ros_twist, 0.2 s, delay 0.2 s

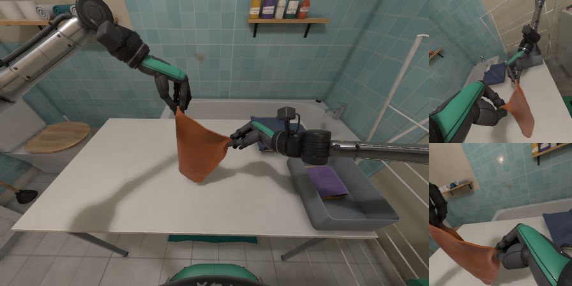R 445 -55 247, 6 82 -57, 100 -7 1, 0, tips 14 41 124, 22 51 126, 4 48 126, -12 47 122, -27 49 110. L 458 96 354, -13 -6 -99, -41 91 0, 0, tips 16 -41 125, 22 -52 126, 8 -52 125, -12 -47 122, -28 -49 109. Base. Head 0 41. Camera 109 0 573, 71 0 -70, 0 -100 0

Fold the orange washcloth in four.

right_twist: {linear: {x: -0.013, y: -0.015, z: 0.025}, angular: {x: -0.44, y: 0.04, z: 0.10}}
right_gripper: {position: 0.000}
right_thumb: {thumb_x: 0.000, thumb_y: 0.000, thumb_z: 0.000}
right_index: {index_x: 0.000, index_y: 0.000, index_z: 0.000}
right_middle: {middle_x: 0.000, middle_y: 0.000, middle_z: 0.000}
right_ring: {ring_x: 0.000, ring_y: 0.000, ring_z: 0.000}
right_little: {little_x: 0.000, little_y: 0.000, little_z: 0.000}
left_twist: {linear: {x: -0.017, y: 0.012, z: -0.023}, angular: {x: 0.00, y: 0.01, z: 0.49}}
left_gripper: {position: 0.000}
left_thumb: {thumb_x: 0.000, thumb_y: 0.000, thumb_z: 0.000}
left_index: {index_x: 0.000, index_y: 0.000, index_z: 0.000}
left_middle: {middle_x: 0.000, middle_y: 0.000, middle_z: 0.000}
left_ring: {ring_x: 0.000, ring_y: 0.000, ring_z: 0.000}
left_little: {little_x: 0.000, little_y: 0.000, little_z: 0.000}
cmd_vel: {linear: {x: 0.000, y: 0.000}, angular: {z: 0.00}}
head: {pan: 0.00, tilt: 0.00}
